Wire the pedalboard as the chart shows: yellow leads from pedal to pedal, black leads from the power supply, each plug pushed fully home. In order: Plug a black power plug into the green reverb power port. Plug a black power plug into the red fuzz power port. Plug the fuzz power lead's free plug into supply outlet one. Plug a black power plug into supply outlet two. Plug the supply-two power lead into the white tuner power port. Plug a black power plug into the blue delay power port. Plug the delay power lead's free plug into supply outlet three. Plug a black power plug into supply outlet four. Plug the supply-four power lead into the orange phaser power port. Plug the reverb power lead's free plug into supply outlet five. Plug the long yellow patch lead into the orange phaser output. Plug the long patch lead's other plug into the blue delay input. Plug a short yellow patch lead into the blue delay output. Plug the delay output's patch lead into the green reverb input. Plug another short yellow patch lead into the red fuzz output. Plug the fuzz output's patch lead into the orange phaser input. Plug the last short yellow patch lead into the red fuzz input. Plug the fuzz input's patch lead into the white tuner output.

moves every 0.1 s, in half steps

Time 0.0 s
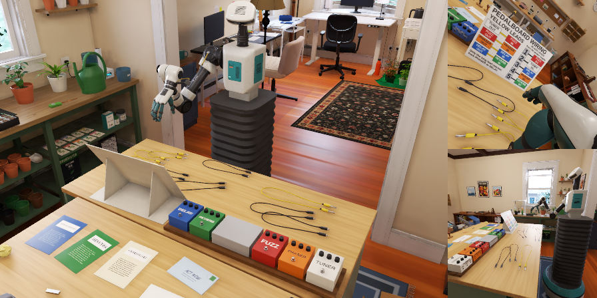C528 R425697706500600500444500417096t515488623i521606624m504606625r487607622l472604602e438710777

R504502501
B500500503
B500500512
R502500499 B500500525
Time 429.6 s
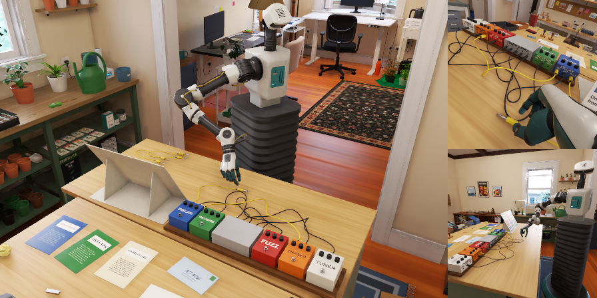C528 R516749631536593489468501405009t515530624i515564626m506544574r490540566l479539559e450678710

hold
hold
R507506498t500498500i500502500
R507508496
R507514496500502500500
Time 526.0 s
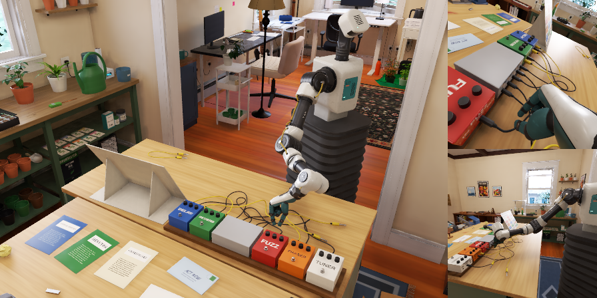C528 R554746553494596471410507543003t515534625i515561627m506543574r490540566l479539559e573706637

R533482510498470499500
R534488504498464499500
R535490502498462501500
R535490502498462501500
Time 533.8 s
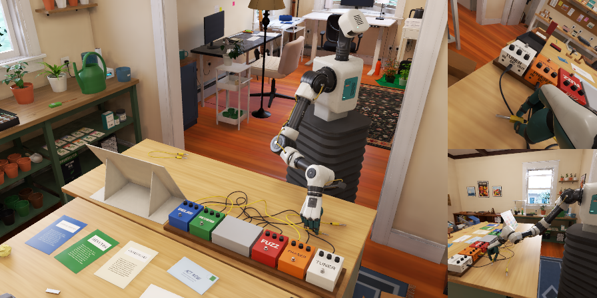C528 R592752546516599493455501411002t514533624i518555626m506545563r490542556l478542551e570713649

R499488502
R501494502
hold
hold
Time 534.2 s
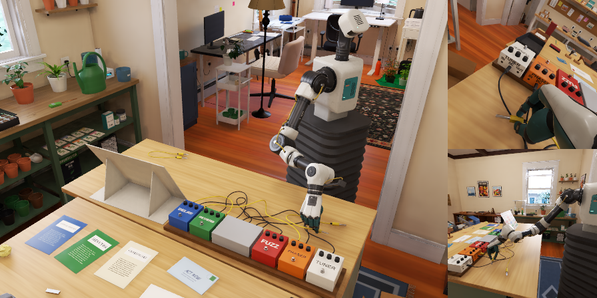C528 R592750546516599493455501411002t514533624i518555626m506545563r490542556l478542551e569712649

hold
R499500502500504500500
R496498505498508499500
R490496512498516499500
R483496516497524497500
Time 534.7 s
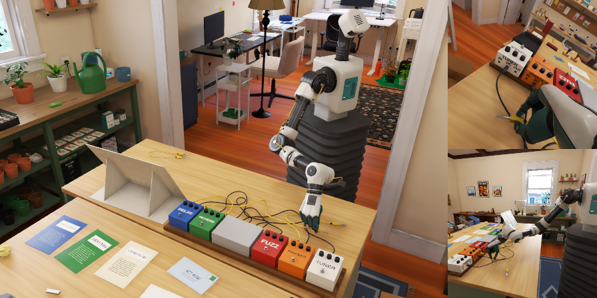C528 R591749547516598492452500412002t514533624i518555626m506545562r490542556l478542551e569712650

R478494518495532496500
R475492522495534496500
R474492524495536494500
R474490524495538494500
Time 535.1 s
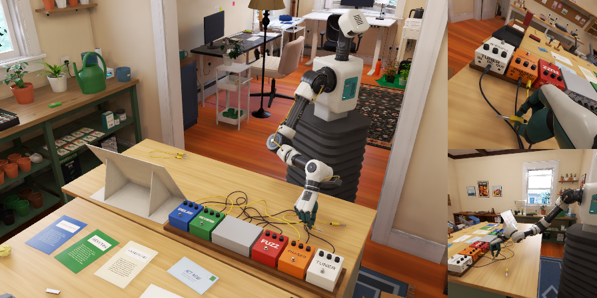C528 R586747551516598485433499426002t514534624i518555626m506545562r490542556l478542551e566712652

R474492524495538494500
R475492522495538496500
R475492522495538496500
R475492522495538496500
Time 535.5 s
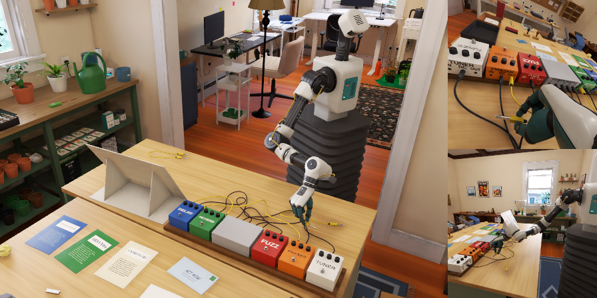C528 R580746555514596477416500446001t514534624i518555626m506545562r490542556l478542551e564711654

R475492522495536496500
R475492522495536494500
R475492522495538494500
R477492520495538494500
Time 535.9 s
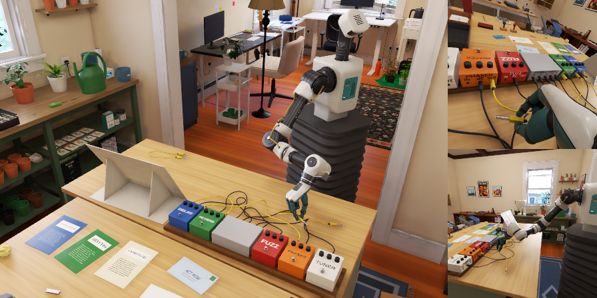C528 R576744558512595471406501466001t513534624i518555626m506545562r490542556l478542551e561710655

R476494518497538497500
R475496513497536497500
R475502505499538498500
R475506499498538499500
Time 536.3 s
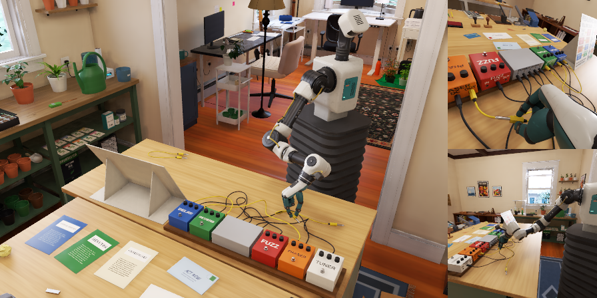C528 R569743561505594466400504494001t513534624i518555626m506545562r490542556l478542551e562709653

R477508493500538500500
R475508492500538500500
R476508491500538500500
R474510490500538500500
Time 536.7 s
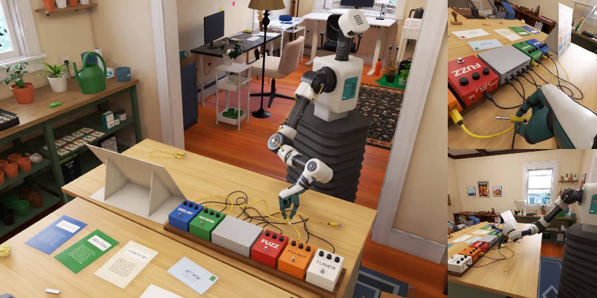C528 R564744559497594465402504520001t513534624i518555626m506545562r490542556l478542551e568711648

R474510488500538500500
R474510488500538500500
R473512486498538499500
R472514483499536498500t505517495
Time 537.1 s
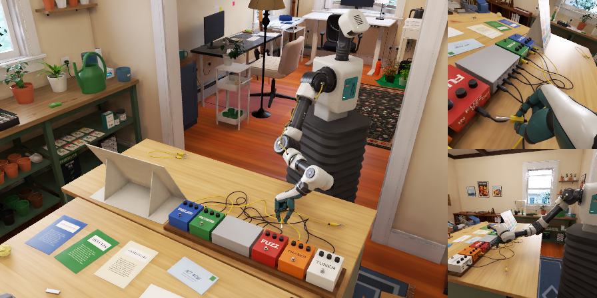C528 R559746557489594467409504542001t513534624i518555626m506545562r490542556l478542551e574710640

R475516478499534498500
R480516475499528498500
R487514481498520499500
R491508489498512499500
